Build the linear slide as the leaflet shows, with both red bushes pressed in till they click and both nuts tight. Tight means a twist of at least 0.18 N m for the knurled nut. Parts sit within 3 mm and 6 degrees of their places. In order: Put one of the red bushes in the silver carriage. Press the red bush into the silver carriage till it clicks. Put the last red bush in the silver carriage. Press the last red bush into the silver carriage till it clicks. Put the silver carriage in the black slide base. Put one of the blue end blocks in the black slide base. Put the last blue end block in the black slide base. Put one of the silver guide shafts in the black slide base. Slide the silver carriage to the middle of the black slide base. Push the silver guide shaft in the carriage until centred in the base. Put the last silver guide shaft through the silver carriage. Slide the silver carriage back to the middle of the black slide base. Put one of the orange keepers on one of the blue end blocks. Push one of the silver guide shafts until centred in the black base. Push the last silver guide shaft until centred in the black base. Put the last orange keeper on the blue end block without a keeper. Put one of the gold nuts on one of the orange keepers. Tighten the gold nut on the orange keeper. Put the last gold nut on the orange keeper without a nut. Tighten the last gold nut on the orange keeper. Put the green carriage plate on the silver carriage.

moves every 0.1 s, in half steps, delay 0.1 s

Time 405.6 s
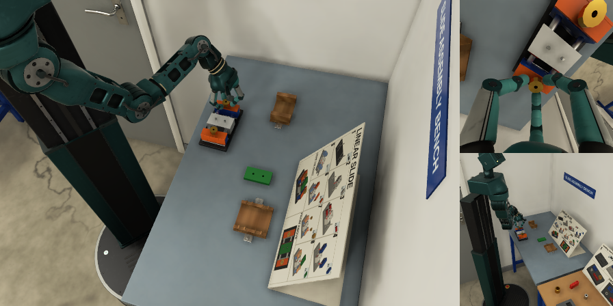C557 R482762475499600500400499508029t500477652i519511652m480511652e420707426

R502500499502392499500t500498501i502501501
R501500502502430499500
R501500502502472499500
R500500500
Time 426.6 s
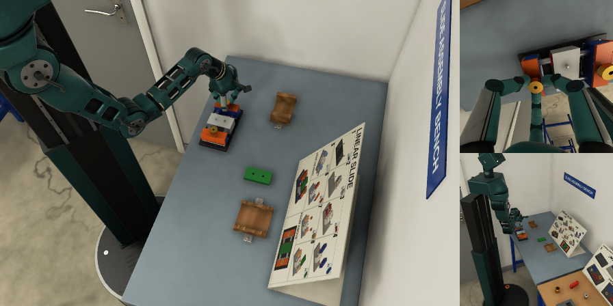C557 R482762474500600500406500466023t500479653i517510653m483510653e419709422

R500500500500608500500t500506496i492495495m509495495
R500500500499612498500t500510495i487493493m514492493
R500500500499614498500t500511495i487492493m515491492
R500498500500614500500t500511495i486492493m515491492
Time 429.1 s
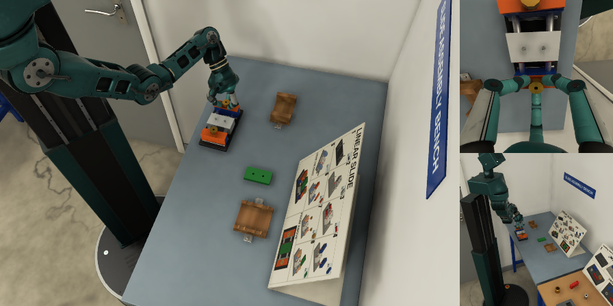C557 R482762474499600500425499566026t500478651i518510652m481511652e425700435

R500500500502382499500t500499500
R500500500503382497500i502501500m498501500
R500500500503382497500t500499501i502501501
R502498499503392497500i502501501
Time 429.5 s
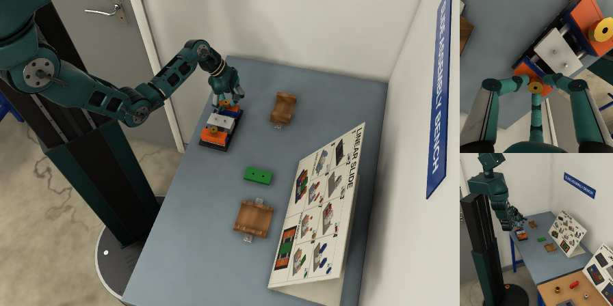C557 R482762474499600499401499488030t500477651i520511652m479512652e419708424

R503498500503430497500t500498501
Ri501501500
hold
R498500501500500500500
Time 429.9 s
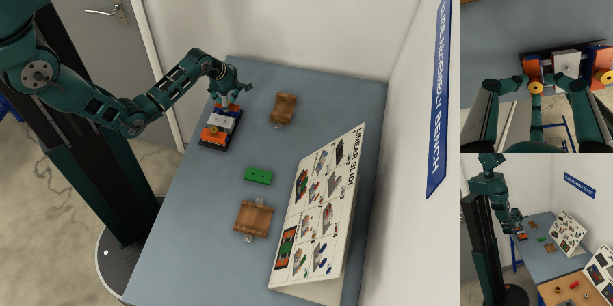C557 R482762474500600500414500449033t500475652i521512653m479512653e418709421

Rt500503500i497498500m503498500
R500500500500502500500t500505500i496498500m505497500
R500500500500504500500t500505500i496498500
R500500500500508500500t500505500i496497500m504497500
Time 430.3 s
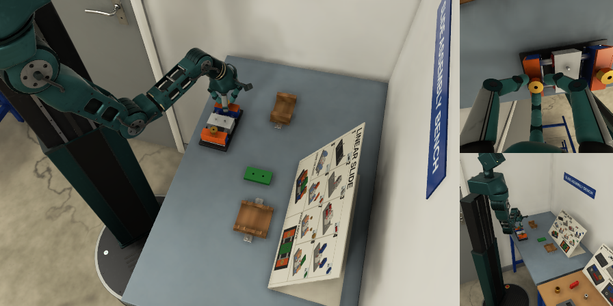C557 R482762474500600500414500450027t500478652i519511653m482511653e418709421

R500500500500518500500t500503499i496498498m504498498
R499500498498554501500t500506497i493496496m508495496
R497500500500590503500i493496496
R500500500500610500500t500507497i493496497m509495496
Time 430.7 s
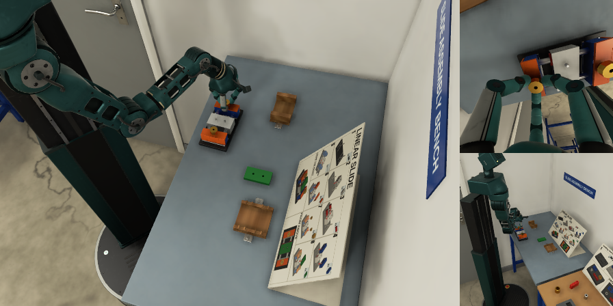C557 R482762474500600500403499474022t500480652i516509651m484510652e419708424

R500500500499614498500t500509496i492495496m510494495
R500498500499614498500t500510495i491494495m512493493
R500498500500612500500t500511495i489494494m513492492
R500498500500612500500t500512494i488493493m515491491
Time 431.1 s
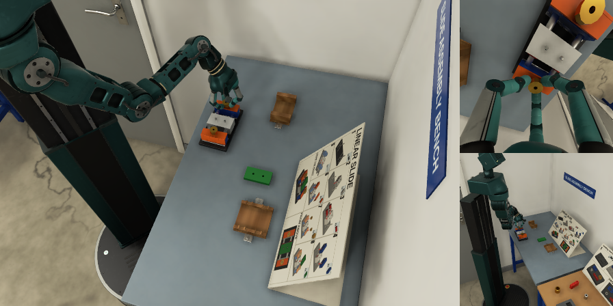C557 R482762475500600500414500552020t500481652i515509651m484509652e425701435

R500498500500614500500m514491492
R500498500498614501500m514491492
R500498497498606501500t500511495i488493494m514491492
R500496497498568501500
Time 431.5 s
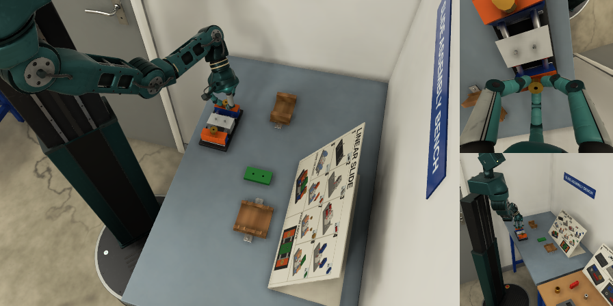C557 R482762475500600500478500598020t500481651i515509651m484509652e437687445

hold
R499498496500504500500
Rt500509496i490494495m512492494
Rt500510496i488493494m513491493
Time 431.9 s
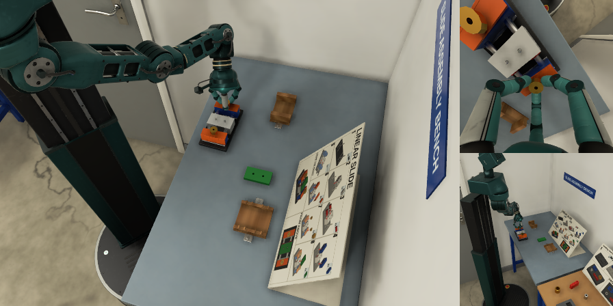C557 R482762475500600500499500600020t500481651i515509651m484509652e439684446

R499498498500500500500t500511495i487492493m515490491
Ri487492493m515490491
Rm515490491
Rm514490492
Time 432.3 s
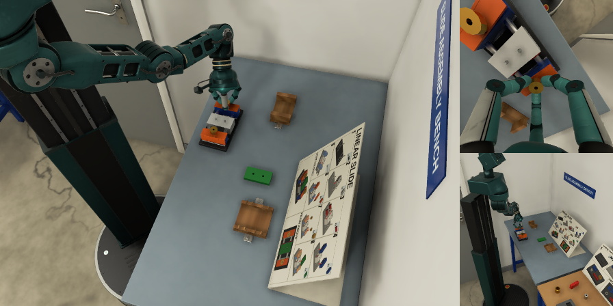C557 R482762475500600500499500600020t500481652i515509651m484509652e439684446

R499498498500500500500
Rm514490492
Rm515490492
Rm514490492
Rt500510495i488493494m514491492
R499498498500496500500t500505498i494497498m507495497
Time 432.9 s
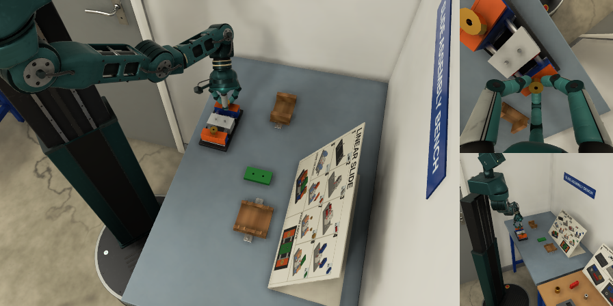C557 R482762475500600500499500600020t500481652i515509651m484509652e439683447

R499500498500494500500t500499500i500500501m501500500
R499500498502464499500i501500500m499500500
R499500498502422499500t500498500i501501500m499501500
R499500498500394500500t500498500i502501499m498501500
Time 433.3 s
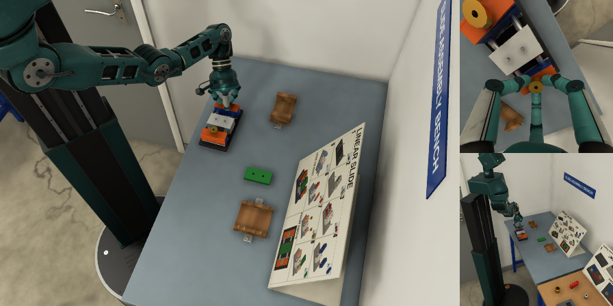C557 R482762475500600500473500596024t500479652i517510652m482510652e434690443

R499500498500386500500t500497499i502501499m497501499
R499500498500384500500
R499502498500384497500t500498500i502501500m497501500
R500500500500384497500i503501501
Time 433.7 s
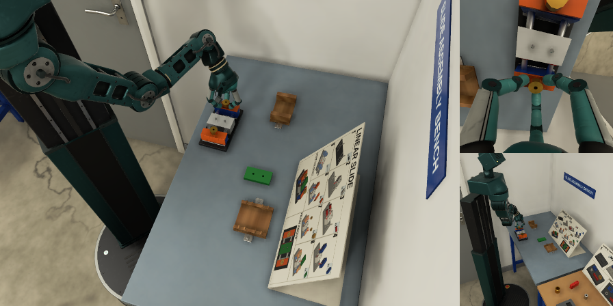C557 R482762475499600500411499545029t500476651i519511651m480512652e424702433

R500500497502386499500t500499501
R500500497502386499500t500499501i502501501
R499502498500386500500
R500500500502412499500
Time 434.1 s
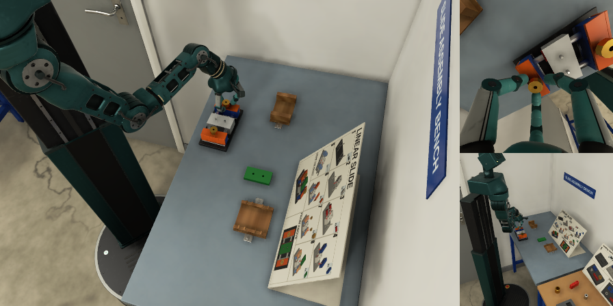C557 R482762474500600499406499466033t500475652i521512652m479512652e419708422

R503500500502458499500m499501500
hold
hold
Rt500501500
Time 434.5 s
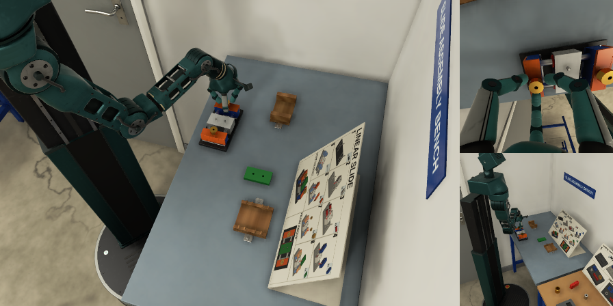C557 R482762475501600500414500449034t500475652i521512652m478513652e418709421

Rt500505500i496498500m504498500
R499500498501504502500
R499500498501508502500t500505500i496498500
R500500500500520500500t500504500i496498500m504498500
R500500500498554501500t500501500i499500500m501500500
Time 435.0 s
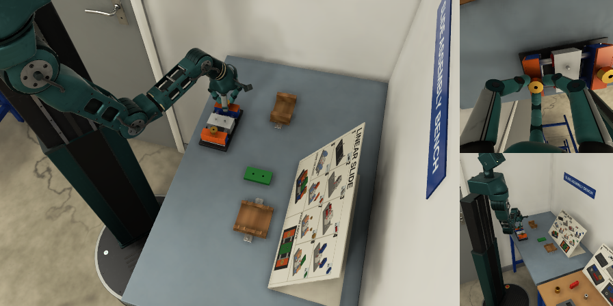C557 R482762474500600501412500453025t500479653i518510652m482511652e418709421

R497500500498590501500t500505498i495497498m505497498
R497500500500608500500t500510495i489494494m510494494
R500500500499612498500t500514493i485491491m515491492
R500498500499614498500t500514493i487492492
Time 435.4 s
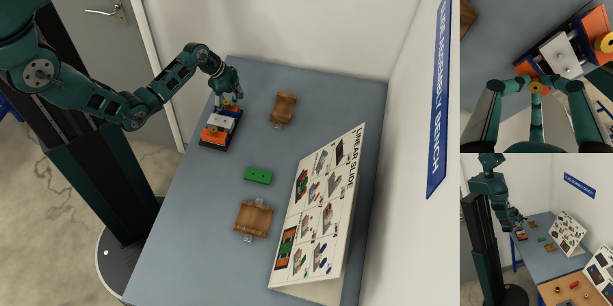C557 R482762474499600501400499503022t500480653i515509652m483510652e420707426

R500498500499614498500m513492493
R500498500500614500500i488493493
R500498500498614501500m513492493
R500498500498612501500
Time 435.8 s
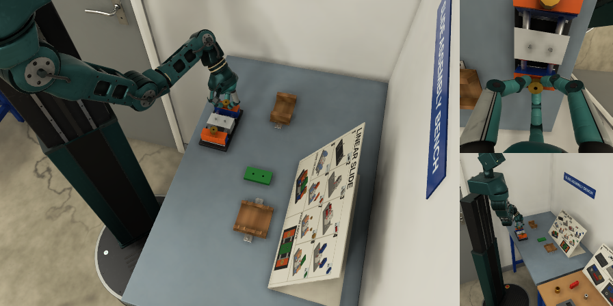C557 R482762475500600501434500575020t500481652i515509651m484509651e427698437

R502496499500606500500
R500496497500568500500
hold
R500498497500504500500
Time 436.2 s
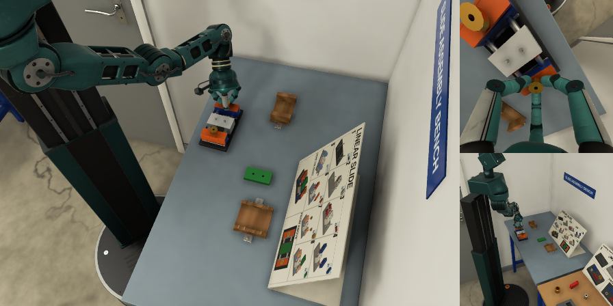C557 R482762475500600500498500600020t500481652i515509651m484509651e439684446

hold
hold
R499498498500496500500t500509496i490494495m510494495
R499498498500486500500t500503499i497498499m504498499
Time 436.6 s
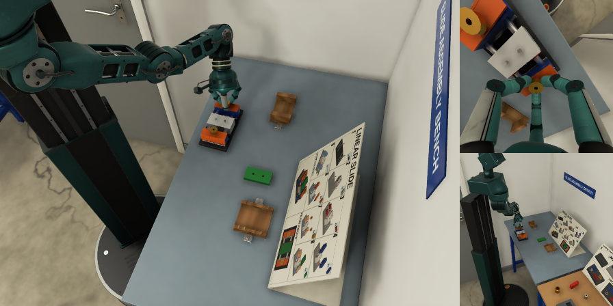C557 R482762475500600500499500600020t500481652i515509651m484509651e439684446

R499498498501448502500t500499500i501500500m499500500
R499500498501410502500t500499500i501501500m499501500
R499500498500388500500t500499499i501501499m498501499
R499500498500384497500t500498499i502501499m498501499
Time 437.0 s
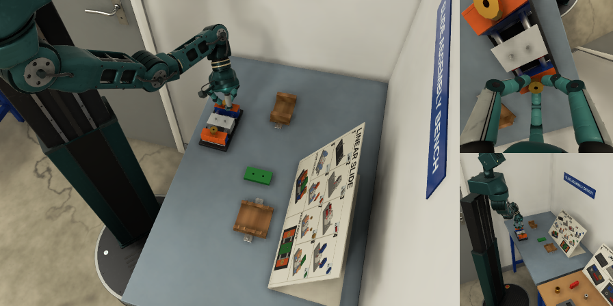C557 R482762475499600500456499590024t500479652i517510652m482510652e430695440

R499500498500384497500t500497500i502501500m498501500
R499500498500384500500i502501500
R500500500500384500500i502501501
R502500499502386499500t500499500i502501501m499501501
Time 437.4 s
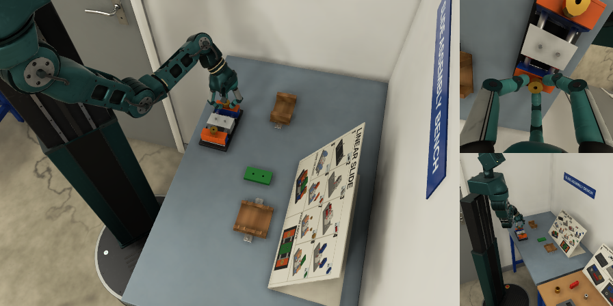C557 R482762475499600500404499528029t500476652i519511651m480511651e421705429

R499502498502388499500t500499500i502501501m498501501
R499500498502394499500i502501501
R502500499502430499500t500499500
R503500500502472499500
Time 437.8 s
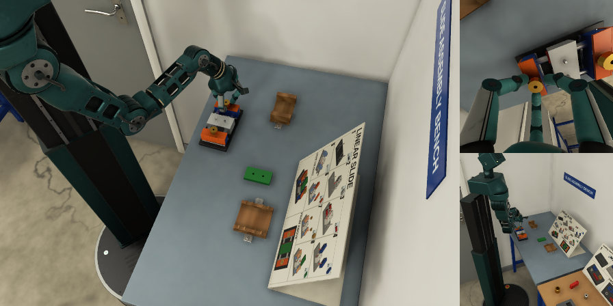C557 R482762474500600500408500460032t500476652i520512652m479512652e418709422

hold
hold
hold
hold
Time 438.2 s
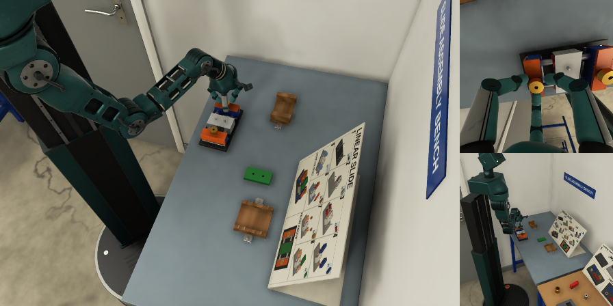C557 R482762475501600500414501449033t500475652i521512653m479512652e418709421

R499500498t500504500i496497500m504498500
R499500498500504500500
R499500498500508500500t500504500i495497500m504498500
R500500500500518500500t500504500i496498500m504498500
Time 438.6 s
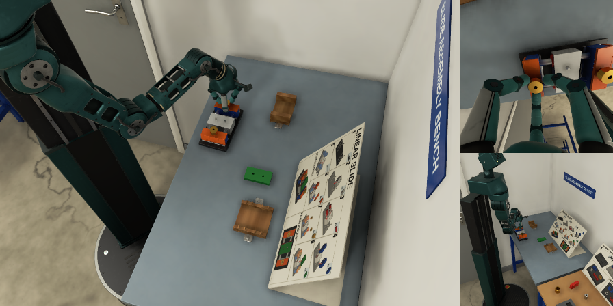C557 R482762474501600500413501451026t500478652i518510653m481511652e418709421

R500500500498554501500t500501500i497498499m502499499
R499500498498590501500t500506497i492495495m508496496
R498500501500608500500t500510495i487493493m513493493
R501500502500612500500t500513494i486492492m515491492
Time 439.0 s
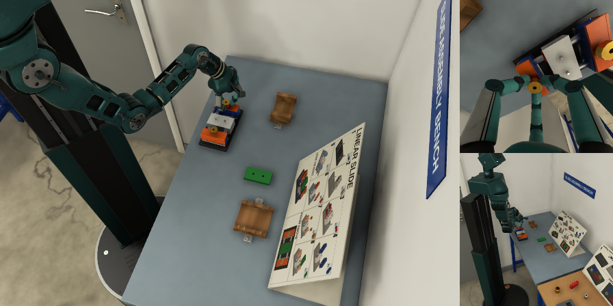C557 R482762474500600500400500504021t500479652i514508651m484509652e420707426

R501498502500614500500i488493493
R501498502499614498500
R502498499499614498500
R502498499500614500500m514491492
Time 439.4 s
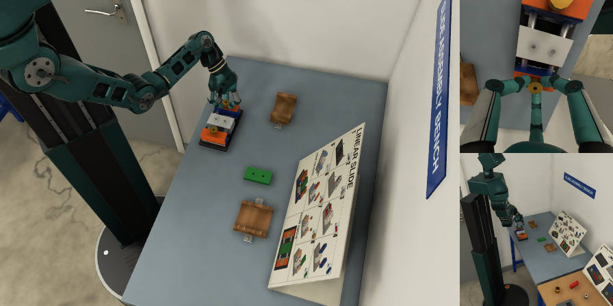C557 R482762475500600500434500575020t500480652i514508651m484509652e427698438

R502498499501612502500
R502498499498606501500
R500496497498568501500
hold
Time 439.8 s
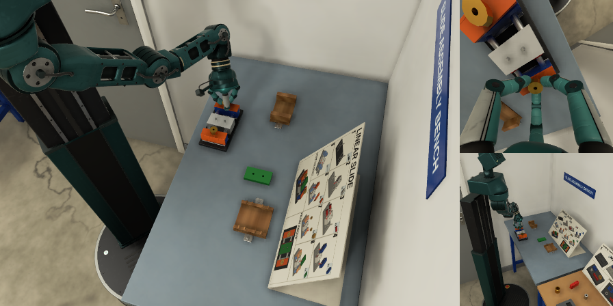C557 R482762475501600499496501600020t500481651i515508651m484509652e438684446

R499498496501506502500
hold
hold
R499498498500500500500
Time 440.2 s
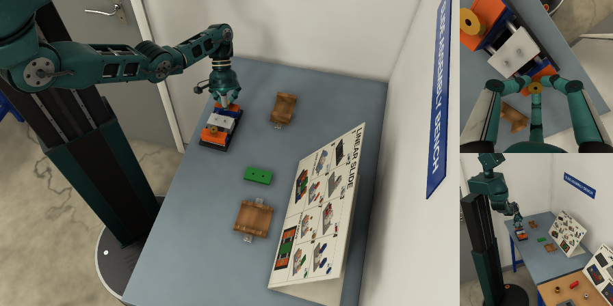C557 R482762475500600500499500600020t500481651i515508651m484509652e439684446

hold
hold
hold
R500498497501496502500t500509496i489494495m512492494
R500498497501484502500t500504498i495497498m505496497
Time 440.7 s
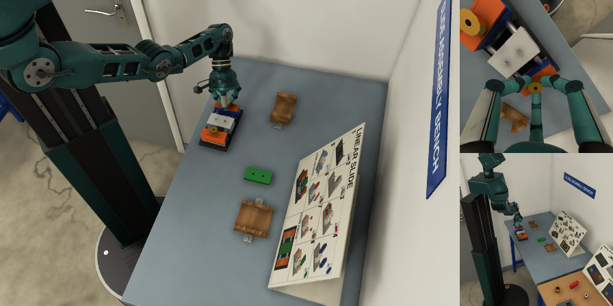C557 R482762475501600499500501600020t500481651i515508651m484509652e439683447

R500498497503448500500t500499500i501500500m499500500
R500498497503408500500
R500498497502388499500t500498500i501501500m498501500
R499500498500384500500t500498500i501501499m498501500
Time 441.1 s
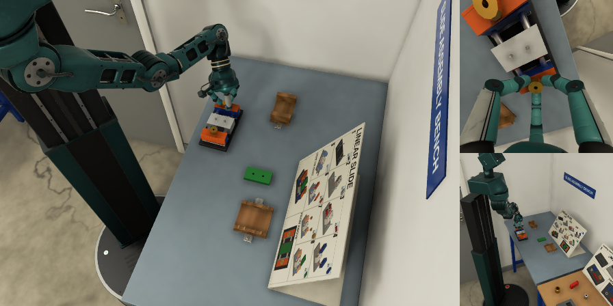C557 R482762475500600500456500590024t500479652i517510652m482510652e430695440

R499502498500384500500t500497500i501501499m498501500
R500502500500384500500t500499500
R500502500502384499500t500499500i503502500m499501500
R499500498502384499500t500499500i503502501m498501500
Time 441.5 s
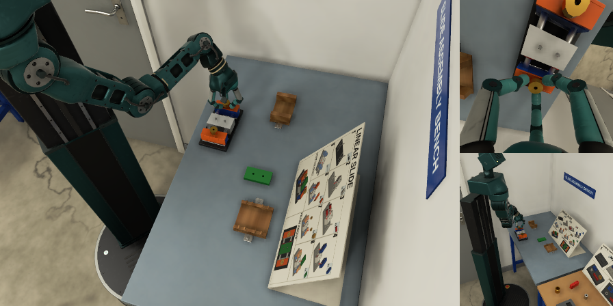C557 R482762475499600499404499529028t500477652i518510651m480511652e421705429

R499500498502384499500i503502501
R500500500502392499500
R501500502502432499500t500499501
R501500502503474500500
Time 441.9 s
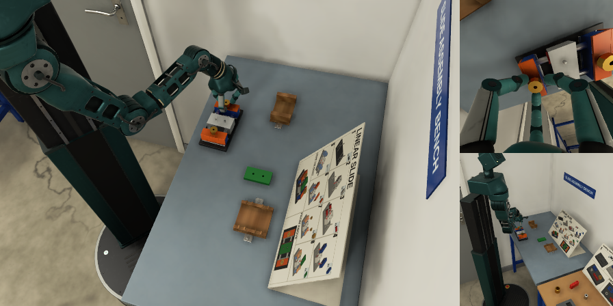C557 R482762474500600499412500453032t500476652i521512652m479512652e418709421

hold
hold
R499500498500500500500
hold
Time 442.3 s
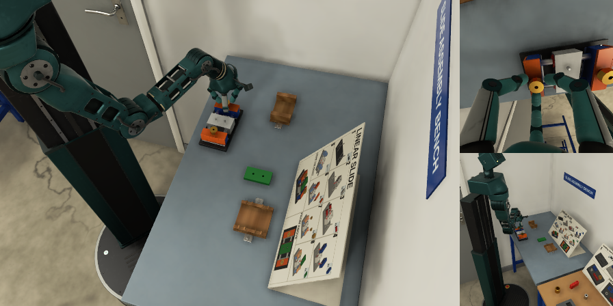C557 R482762475500600500414500449033t500475653i521512652m479512652e418709421

Rt500506500i497498501m504498501
R500500500500502500500
R500500500500506500500t500506500i496498500m504498500
R498500501500512500500t500502499i498499499m502499499
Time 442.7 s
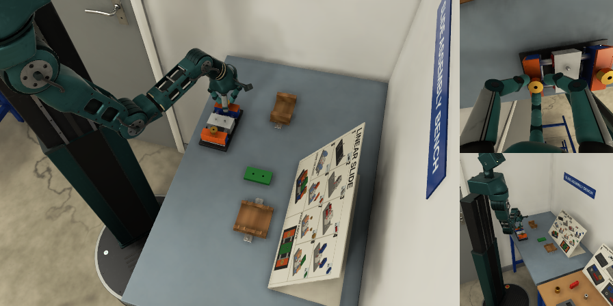C557 R482762474500600500414501450026t500479653i519511653m481511653e418709421

R497500500498536501500t500505498i494497497m506497497
R499500498498572501500t500509495i489494494m511493494
R499500498500602500500t500514494i485491492m515491492
R500500500500612500500t500514493i487493493
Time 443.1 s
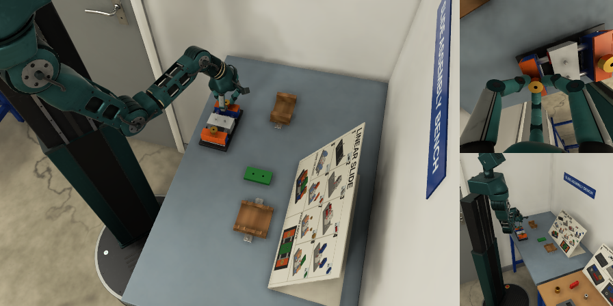C557 R482762474499600500403500474022t500480653i516509651m484509652e419708423

R500500500500614500500t500513494i488493494
R500498500500612500500
R499498498500612500500m514491492
R499498498498614501500
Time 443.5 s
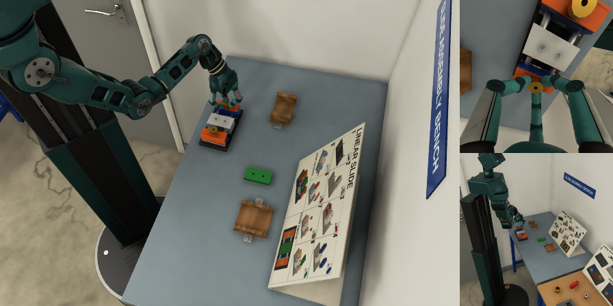C557 R482762475500600501420499560020t500481652i515509651m484509651e426700436

R500498500498614501500
R499498498498614501500
R500498497498588501500
R499498496498544501500
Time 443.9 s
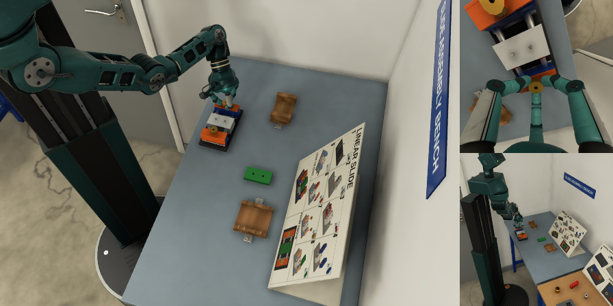C557 R482762475500600500488500599020t500481652i515509651m484509651e438685446

hold
R497498497500502500500i488492493m514491492
R497498497500500500500i488492493m514491492
Ri488492493m514490492
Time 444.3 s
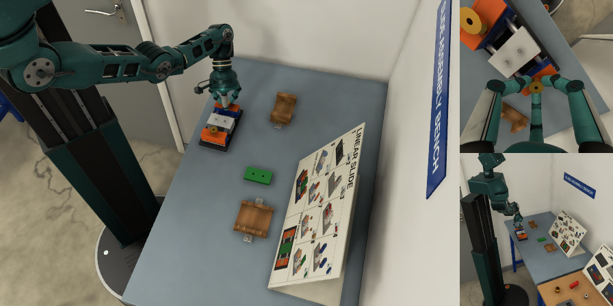C557 R482762475500600500499500600020t500482652i515509651m484509651e439684446

R499498498500500500500m514490492
Rm514490492
Rm514490492
Rm514490492
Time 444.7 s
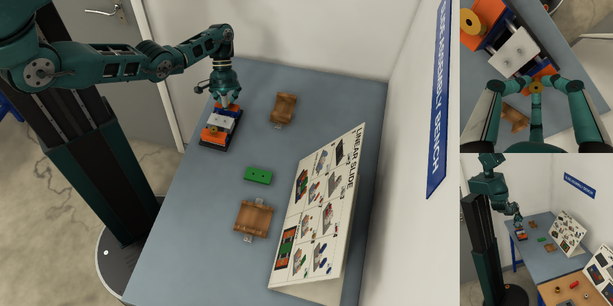C557 R482762475500600500500500600020t500482652i515509651m484509651e439683447

R499498498500496500500t500507497i493495497m508494496
R499500498500494500500t500501499i499499499m502499499
R499500498500476500500t500499500i501500500m499500500
R499500498502434499500t500499500i501501500m499501500
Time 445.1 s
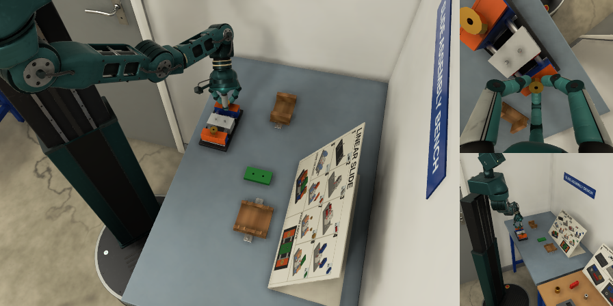C557 R482762475500600500497500600022t500480652i516509652m483510652e439683447

R499500498502400499500t500498500i501501500m499501500
R499500498500384500500t500498500i502501500m498501500
R500500500500384500500t500497500i502501500m498501500
R499500498502384499500
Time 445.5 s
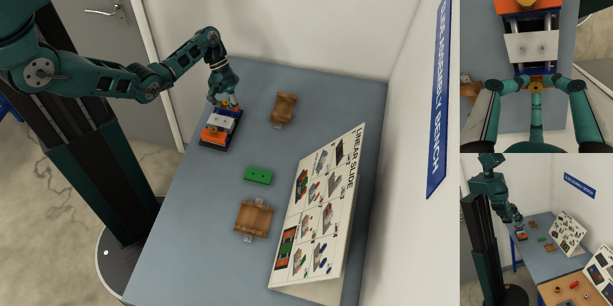C557 R482762475499600500427499568027t500478652i519511652m481511652e427699437

R499500498502384499500i502501500
R500500497500384497500t500499500i502501500m499501500
R502500499502384499500t500499500m498501500
R500500500502384499500t500499500
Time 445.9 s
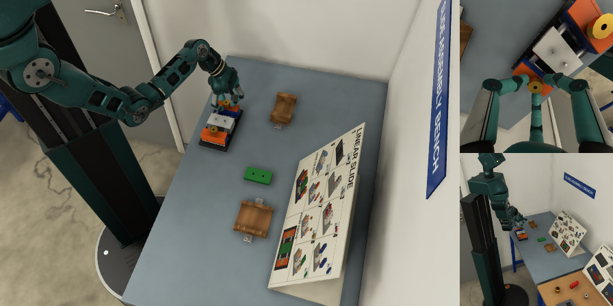C557 R482762474499600499400499491031t500476652i520512652m479512652e420707425

R502500499502402499500t500499500i501501500
R503500500503444497500
hold
hold
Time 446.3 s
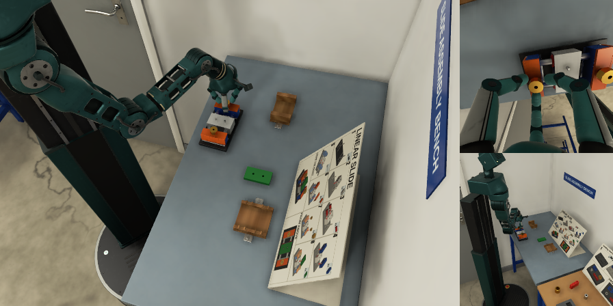C557 R482762475501600500414501449033t500475652i521512652m478513652e418709421

hold
Rt500504500i497499500m503498500
R499500498t500505500m504498500
hold
Rt500505500i497498500m504498500
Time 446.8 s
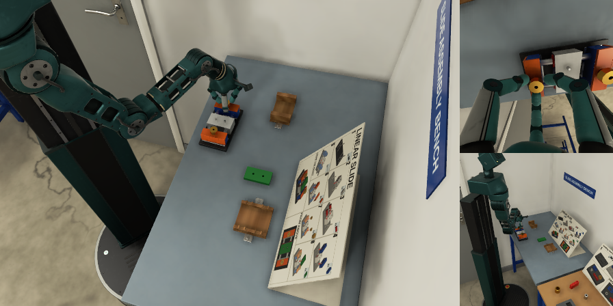C557 R482762475500600501414501449028t500479652i520511652m481511652e418709420

Rt500500501i497498501m504498500
Rt500499500m504498500
Ri496498500m499500500
Rt500504499i497498499m503498499
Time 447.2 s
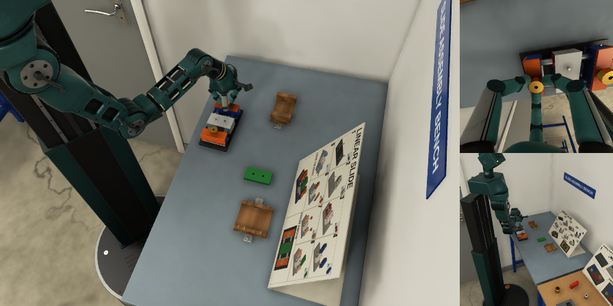C557 R482762475500600501414501449024t500479653i517510653m483510653e418709420

Rt500514494i486492492m514492492
Rt500520491i479488487m522487487
R500500500498502501500t500521489i476486484m525486484
R499498498500506500500
R499498498500524500500
